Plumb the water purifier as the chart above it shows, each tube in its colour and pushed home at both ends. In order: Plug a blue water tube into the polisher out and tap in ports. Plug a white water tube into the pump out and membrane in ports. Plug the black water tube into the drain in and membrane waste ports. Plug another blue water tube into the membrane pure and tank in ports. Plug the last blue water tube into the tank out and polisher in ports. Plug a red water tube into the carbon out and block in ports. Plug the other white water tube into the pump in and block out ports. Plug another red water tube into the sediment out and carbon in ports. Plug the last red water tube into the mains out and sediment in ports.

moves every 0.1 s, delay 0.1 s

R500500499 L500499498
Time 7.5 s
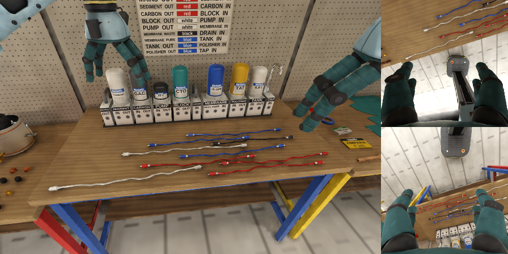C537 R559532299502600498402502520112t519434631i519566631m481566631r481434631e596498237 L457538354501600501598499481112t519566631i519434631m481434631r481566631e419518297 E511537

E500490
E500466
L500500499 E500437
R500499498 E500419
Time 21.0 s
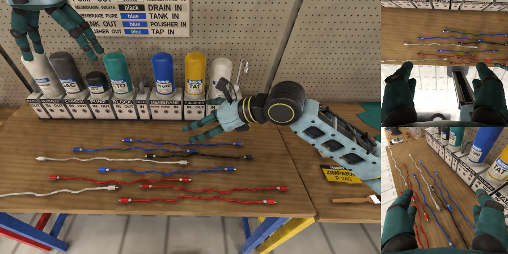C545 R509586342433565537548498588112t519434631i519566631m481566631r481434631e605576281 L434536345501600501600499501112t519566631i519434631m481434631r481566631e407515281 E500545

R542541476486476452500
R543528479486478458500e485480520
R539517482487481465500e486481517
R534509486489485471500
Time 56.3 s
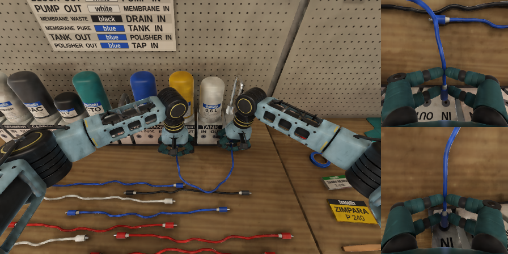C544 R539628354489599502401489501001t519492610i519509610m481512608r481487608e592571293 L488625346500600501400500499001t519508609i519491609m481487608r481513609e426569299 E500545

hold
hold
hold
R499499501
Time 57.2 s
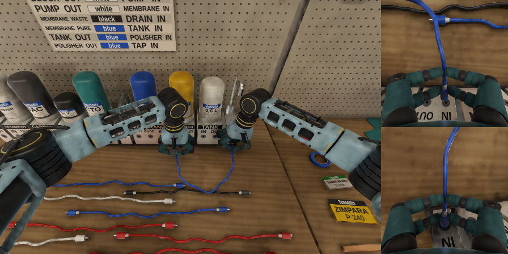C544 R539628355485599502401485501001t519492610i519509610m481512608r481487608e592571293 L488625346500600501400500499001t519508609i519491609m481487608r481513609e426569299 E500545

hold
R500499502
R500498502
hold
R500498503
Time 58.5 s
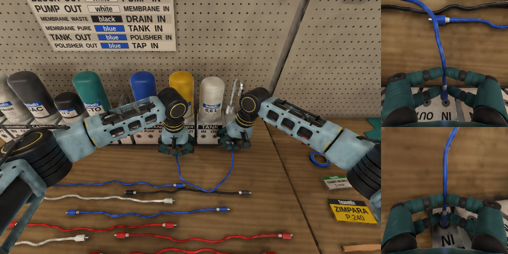C544 R539628355485599502401485501001t519492610i519509610m481512608r481487608e592571293 L488625346500600501400500499001t519508609i519491609m481487608r481513609e426569299 E500545

R500499503
hold
R500499504
R500500505
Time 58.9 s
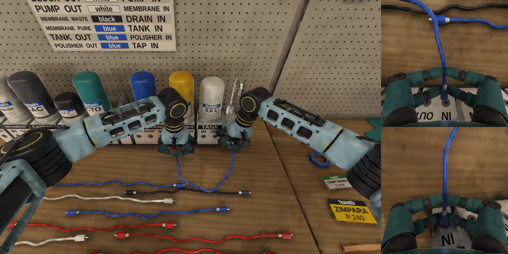C544 R539628356485599502401485501001t519492610i519509610m481512608r481487608e592571293 L488625346500600501400500499001t519508609i519491609m481487608r481513609e426569299 E500545

hold
hold
R500500504
hold
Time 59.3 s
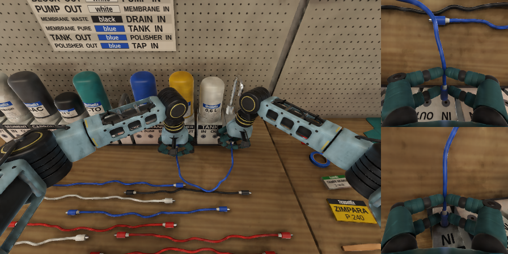C544 R539628356485599502401485501001t519492610i519509610m481512608r481487608e591571294 L488625347500600501400500499001t519508609i519491609m481487608r481513609e426569300 E500545

hold
R500499502
R500499501
R500499500
R500499499
R500499498
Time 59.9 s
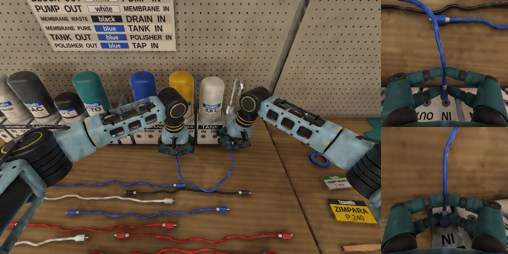C544 R539628356485599502401485501001t519492610i519509610m481512608r481487608e591571293 L488625347500600501400500499001t519508609i519491610m481487608r481513609e426569299 E500545

hold
R500499498
hold
hold
hold
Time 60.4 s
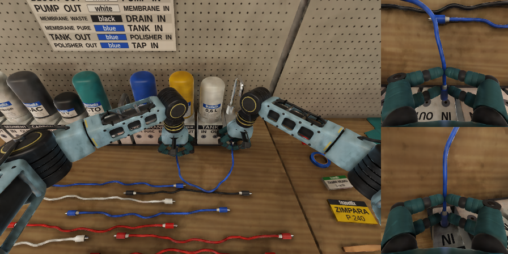C545 R539628355485599502401485501001t519492610i519509610m481512608r481487608e592571292 L488625346500600501400500499001t519508609i519491610m481487608r481513609e426569299 E500545

R499500499t500502498i500497497m500498499r500502499
R499500500t500496499i500503498m500502500r500498500
Rt500490500i500509499m500507501r500493501
Rt500488500i500511500m500508501r500492501
R499500500m500508501r500493501
Rm500504500r500496500
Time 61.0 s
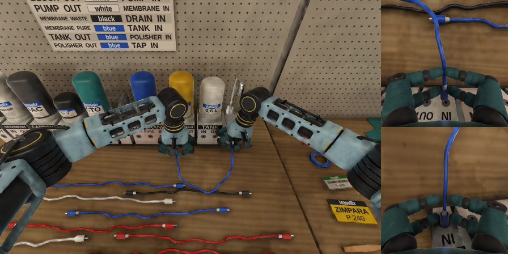C545 R539628355485599502401485501016t519484609i519516609m481517609r481483609e592571293 L488625346500600501400500499001t519508609i519491610m481487608r481513609e426569299 E500545

Rm500502500
hold
R500496498500500498500t500499500
R501491498500500495500 L500500499
R502485497499499490500i500501500m500501500r500499500 L500500499500500501500
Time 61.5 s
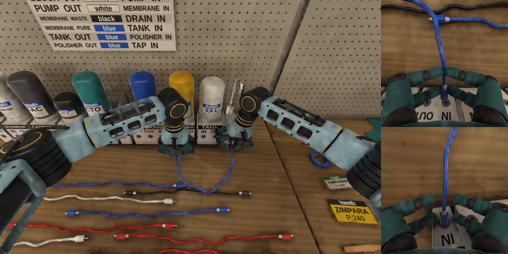C545 R539627355486599502401486501026t519479609i519521610m481521609r481479609e591571293 L488625346500600501400500499001t519508609i519491610m481487608r481513609e426569298 E500545

R503479497499499486500
R505477495499500487500
R505476494500501491500e500484505 L500500500
R509480491500503495500 L500502502
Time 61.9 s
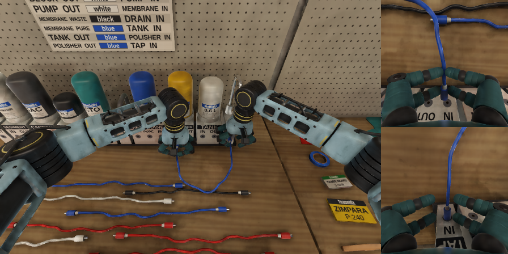C544 R540622355497600501400497500027t519478609i519522610m481522609r481478609e588568295 L487625346498600501400498499001t519508609i519491610m481487608r481513609e425569299 E500545

R516483488499505497500i500500499 L506503503
R523484484499507499500 L513503503
R526486482499509500500 L516504503
R525487482499511500500 L516505503
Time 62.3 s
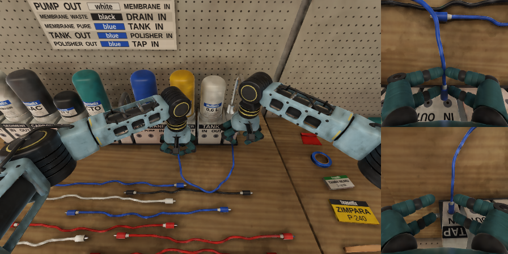C545 R545615351502600501400502505027t519478609i519522609m481522609r481478609e595563293 L490625347499600501400499499001t519508609i519491610m481487608r481513609e430569299 E500545

R522488482499512500500 L515506504
R519489482499514500500 L513506505
R517490483499515500500 L511505506
R515492484499515500500 L509504506
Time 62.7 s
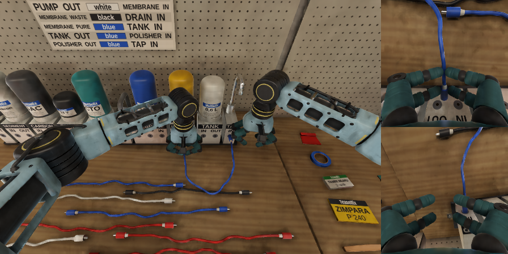C545 R552612346502600500402502518027t519478609i519522609m481522609r481478609e602562288 L495627349498600501400498499001t519508609i519491610m481487608r481513609e435569300 E500545

R511494487500513500500 L507503505
R507496491500510500500 L504502504
hold
R501499497
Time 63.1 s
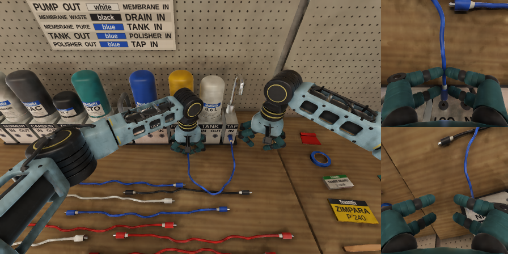C545 R556609342501600500406501533027t519478609i519522609m481522609r481478609e606562285 L497628351498600501400498499001t519508609i519491610m481487608r481513609e439569300 E500545

hold
hold
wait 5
L499498500
L499498502
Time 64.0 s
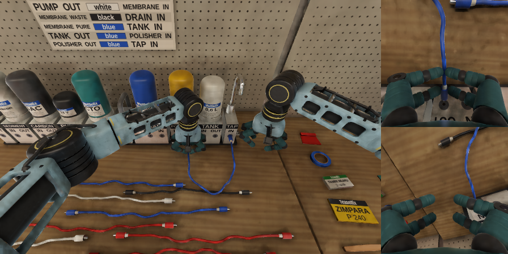C545 R557610341501600500406501534027t519478609i519522609m481522609r481478609e606562284 L497628351499600501400499499001t519508609i519491610m481487608r481513609e439569300 E500545

L499498504
L499498505
L499499504
L499499504
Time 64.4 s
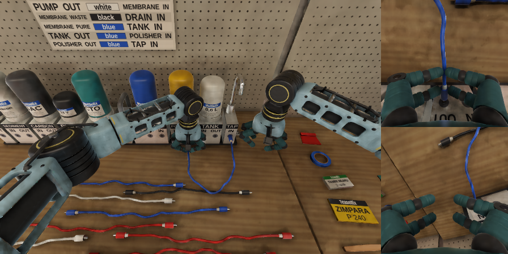C545 R557609341501600500406501534027t519478609i519522609m481522609r481478609e606562284 L497628353499600501400499499001t519508609i519491610m481487608r481513609e440569300 E500545

L499499503
L500499503
hold
hold
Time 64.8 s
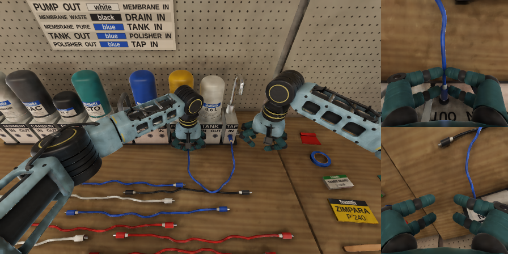C544 R557609341501600500406501534027t519478609i519522609m481522609r481478609e606562285 L497628354499600501400499499001t519508609i519491610m481487608r481513609e442569301 E500545

hold
L499500500
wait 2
L499500501
L499499503
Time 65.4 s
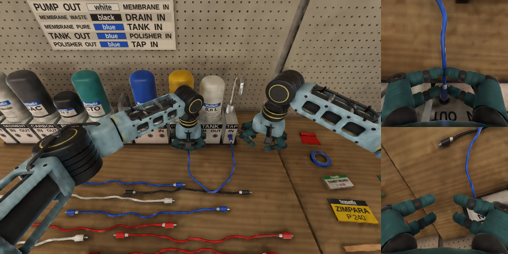C544 R557609341501600500406501534027t519478609i519522609m481522609r481478609e606562285 L498628355499600501400499499001t519508609i519491610m481487608r481513609e442569301 E500545

L499499504
L499499505
L499500505
L499500505
